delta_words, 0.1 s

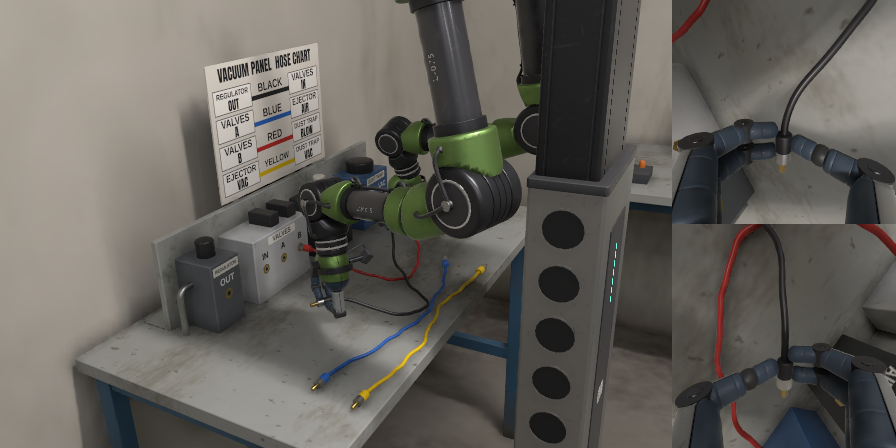R 101 592 1455, -36 93 0, -92 -36 -15, 9, tips 0 -13 128, 12 12 130, -12 13 131. L -53 612 1126, -15 90 40, 34 43 -84, 11, tips 0 14 128, 12 -14 130, -12 -14 130. Base. Camera 1469, -2 37 93, 100 6 0

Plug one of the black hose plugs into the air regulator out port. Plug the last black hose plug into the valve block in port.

R left 46 up 7 near 52 ccw 11 tipright 2 close 9t500507496i500494497m500493497 L left 22 up 5 near 2 cw 11 close 11t500497498i500503499m500503499 B500500500
